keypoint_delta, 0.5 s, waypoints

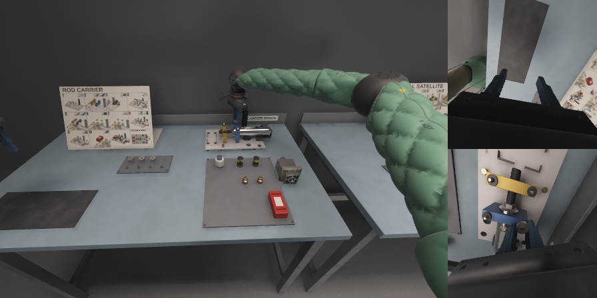R 68 439 807, 0 100 0, -52 0 85, 24. L -634 323 377, 0 100 0, -6 0 100, 62. Base. Head 0 38. Camera 539, 0 62 79, 100 0 0

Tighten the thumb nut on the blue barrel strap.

R500500500466500521534500480 L500500500 B500500500
